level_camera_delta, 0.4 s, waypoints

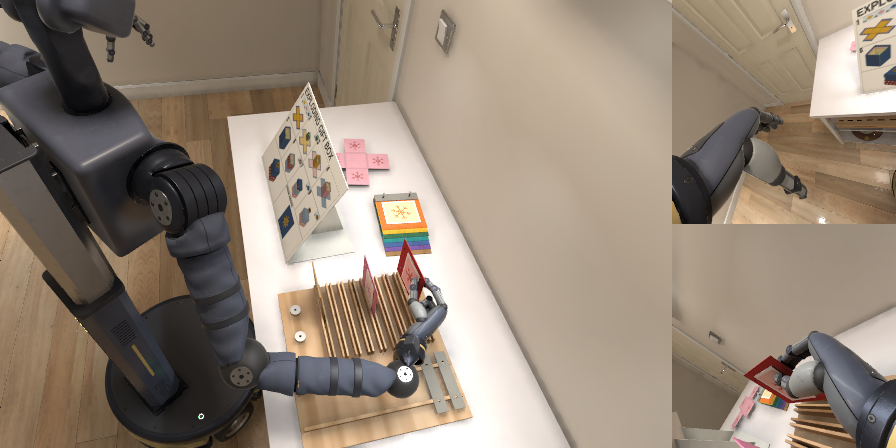R 241 858 531, -23 0 97, 97 -7 23, 0, tips 15 39 124, 23 53 125, 6 52 125, -10 43 56, -22 42 51. L -501 660 1096, 0 100 0, -66 0 -75, 96, tips 15 12 123, 21 -106 124, 4 -106 125, -13 -107 122, -28 -104 102. Base. Camera 1002, 5 78 63, 100 -6 0

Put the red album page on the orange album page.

R569497625484511547500t502521491i498492496m499489494r500500500l501500500 L500500500 B500500500
